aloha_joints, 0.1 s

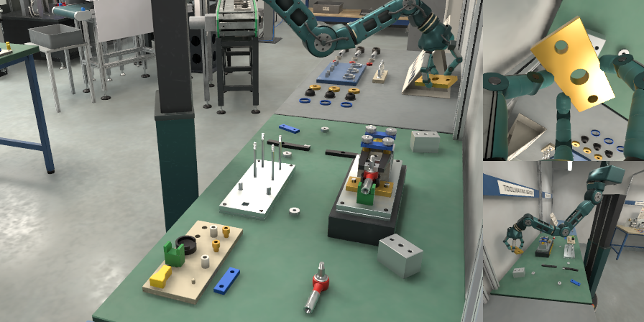R joints 1 36 81 -16 -67 -151, 680 -36 248, 26 3 -97, -86 46 -21, 47, tips 0 -21 146, 46 27 152, -18 11 148. Torso joints 837. Base. Camera -103 -1476 699, 11 90 -43, 99 -13 -2
[0.022, 0.633, 1.415, -0.282, -1.165, -2.641, 0.32, 0.000, -0.021, 0.146, 0.046, 0.027, 0.152, -0.018, 0.011, 0.148, 0.837, 0.000, 0.000, 0.000]

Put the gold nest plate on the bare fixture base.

[0.124, 0.614, 1.463, -0.322, -1.233, -2.569, 0.22, 0.000, -0.010, 0.140, -0.003, -0.001, 0.131, 0.007, -0.004, 0.130, 0.837, 0.000, 0.000, 0.000]
